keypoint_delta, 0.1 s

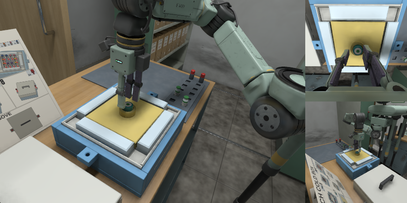R -32 295 413, 0 100 0, 47 0 88, 38. Base. Camera 1260, 8 58 81, 99 -13 0

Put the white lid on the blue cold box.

R474475461498500495503500504
